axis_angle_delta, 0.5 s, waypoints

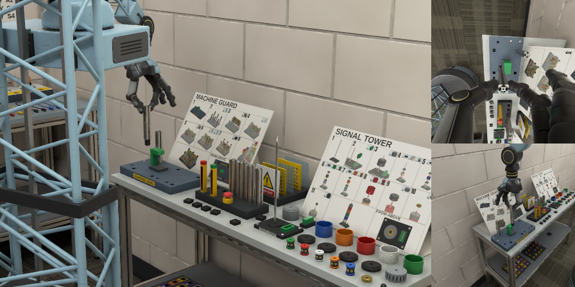R 777 307 265, 7 -4 -100, 93 -36 8, 14, tips 0 -20 175, 30 95 176, 0 17 177, -30 95 177. Camera -1179 -1018 802, 85 45 -28, 47 -88 0

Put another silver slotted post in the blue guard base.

position: 0.9 5.4 -5.6; rotation: 0.83 -0.10 0.54 0.4; gripper: 0.0; thumb: 0.0 1.6 -0.7; index: 0.0 0.0 0.0; middle: 0.0 -2.4 -1.1; ring: 0.0 0.0 0.0
